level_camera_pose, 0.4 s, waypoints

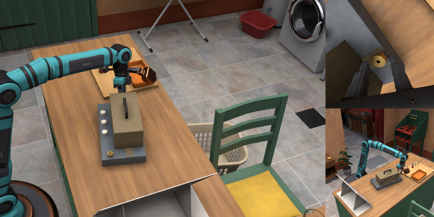R -132 1229 1410, 5 96 -26, 22 24 94, 34. Base. Camera 1312, 4 67 74, 100 -5 0
R467807603505596474522524594034 B500500500

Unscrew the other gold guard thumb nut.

R467811601505596474522524594034
